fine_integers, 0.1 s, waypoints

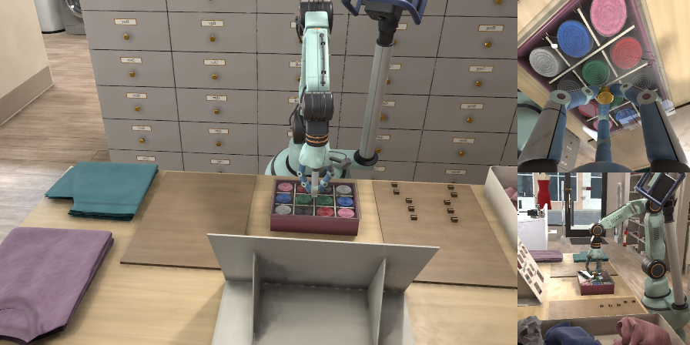R 332 23 82, 1 2 -100, 49 -87 -2, 17, tips 0 -16 146, 16 10 146, -13 8 146. Base. Camera 1453 4 822, -85 -11 -52, -12 99 -1
33212,2318,8241,-30176,-7963,-290,1750,0,-1591,14600,1626,989,14639,-1332,754,14579,0,0,0

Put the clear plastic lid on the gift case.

33277,2286,8221,-30183,-7957,-317,345,200,106,13723,-659,-322,13239,399,-240,13558,3,18,-4
